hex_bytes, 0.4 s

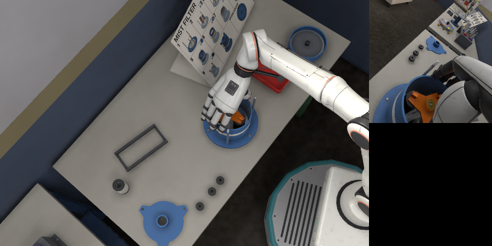R 48 1320 472, 0 100 0, -63 0 -78, 136, tips 26 -15 175, 31 146 177, 4 144 179, -19 136 175, -39 152 143. Camera 2308, -9 95 31, 100 9 0

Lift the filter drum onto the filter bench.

7FF7FE78F80680F7FE175800800800800800800800800800800800800800800800
